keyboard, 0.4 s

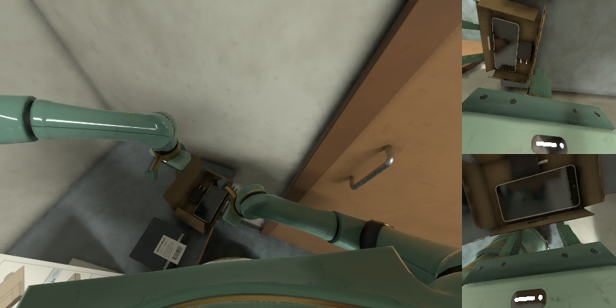R -20 612 199, -39 90 20, 47 0 88, 66. L -172 492 279, 0 100 0, -88 0 47, 0. Base. Head -5 54. Camera 1432, 0 81 59, 100 0 0

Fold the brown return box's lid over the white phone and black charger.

R> a27 f1 w16 i2 j4 L> a26 r1 w13
